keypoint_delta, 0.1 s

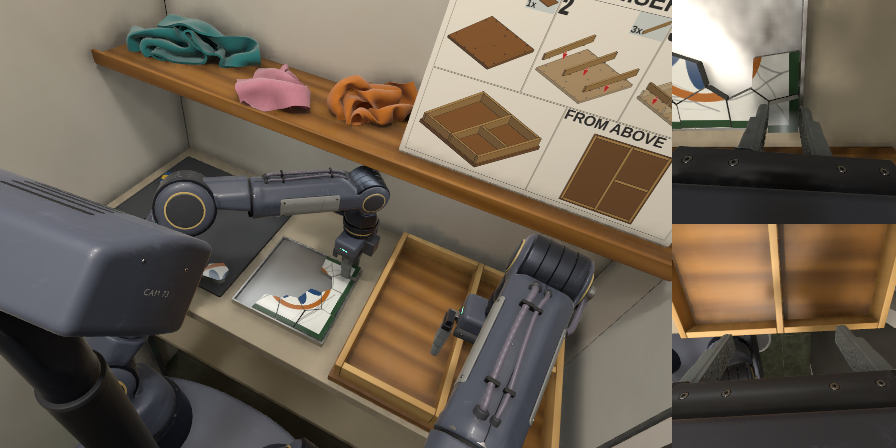R 275 544 277, 0 100 0, 91 0 -41, 110. L 112 684 561, 0 100 0, 51 0 86, 32. Base. Camera 717, 8 70 71, 99 -12 0

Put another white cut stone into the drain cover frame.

R500500500500500500500500500 L500501500507500513493500489
